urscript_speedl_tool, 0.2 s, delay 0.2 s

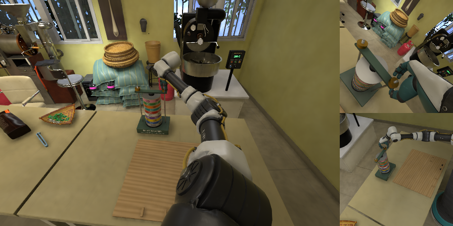R -32 423 759, 0 100 0, -24 0 97, 38, tips 15 20 124, 24 73 125, 7 73 125, -10 41 65, -21 39 59. Base. Head -62 38. Camera 748, 0 63 78, 100 0 0

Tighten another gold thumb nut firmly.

speedl(in_tool([0.000, 0.000, 0.000, 0.00, 0.00, 0.00]), a=5)
rq_move(172)
set_thumb([0.000, 0.026, 0.002])
set_index([0.000, -0.015, 0.000])
set_middle([0.000, -0.017, 0.000])
set_ring([0.000, 0.000, 0.000])
set_little([0.000, 0.000, 0.000])
set_base([0.000, 0.000, 0.00])
set_head([0.00, 0.00])
